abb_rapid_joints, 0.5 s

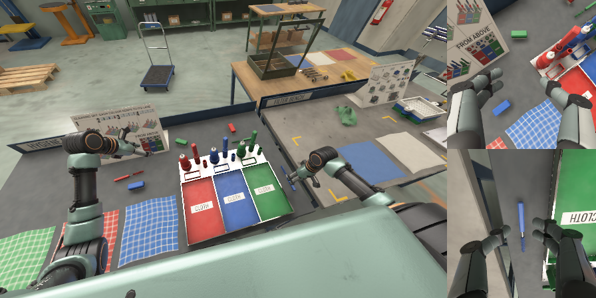R joints -17 50 103 47 -78 -82, 358 -452 79, 5 0 -100, -4 100 0, 36, tips 0 -27 146, 12 26 147, -12 26 147. L joints 17 19 105 37 -93 65, 575 253 250, 43 -30 -85, -58 -82 0, 61, tips 0 40 145, 12 -38 146, -12 -39 146. Torso joints 879. Base. Head -12 54. Camera 125 -16 791, 57 -12 -81, -21 -98 0
T_ROB_R: MoveAbsJ [-17.3,50.0,102.8,47.4,-78.3,-82.2], vmax, fine, tool0;
T_ROB_R: g_MoveTo 35.5;
T_ROB_R: Set_thumb [0.0,-26.7,145.5];
T_ROB_R: Set_index [11.5,25.9,146.7];
T_ROB_R: Set_middle [-11.5,26.0,146.6];
T_ROB_L: MoveAbsJ [17.2,19.2,105.2,36.6,-92.8,65.1], vmax, fine, tool0;
T_ROB_L: g_MoveTo 61.5;
T_ROB_L: Set_thumb [0.0,39.9,145.0];
T_ROB_L: Set_index [11.5,-38.5,146.3];
T_ROB_L: Set_middle [-11.5,-38.8,146.2];
Set_torso [878.7];
Set_base [0.0,0.0,0.0];
Set_head [-12.1,54.0];

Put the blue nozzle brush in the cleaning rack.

T_ROB_R: MoveAbsJ [-14.5,43.6,96.9,43.1,-77.6,-87.6], vmax, fine, tool0;
T_ROB_R: g_MoveTo 35.3;
T_ROB_R: Set_thumb [0.0,-26.6,145.5];
T_ROB_R: Set_middle [-11.5,25.4,146.5];
T_ROB_L: g_MoveTo 61.7;
T_ROB_L: Set_thumb [0.0,40.1,145.0];
T_ROB_L: Set_index [11.5,-38.7,146.3];
T_ROB_L: Set_middle [-11.5,-39.1,146.3];
Set_head [-12.2,54.0];
